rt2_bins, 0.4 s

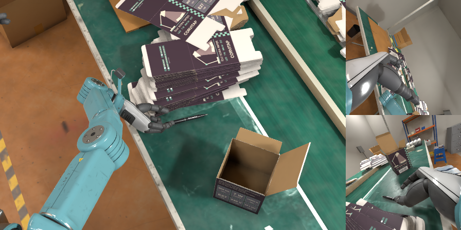R 609 -315 51, 58 -66 -47, -75 -66 0, 15, tips 15 26 124, 15 68 125, 6 44 75. L 517 83 371, 22 -96 17, -95 -17 27, 96, tips 15 12 123, 21 -106 124, 4 -106 125. Camera -46 -572 1289, 47 17 -87, 34 -94 0

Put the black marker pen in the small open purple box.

0 129 127 126 128 128 126 217 128 128 128 128 128 128 128 128 128 128 128 128 128 128 128 0 128 128 128 128 128 128 128 128 128
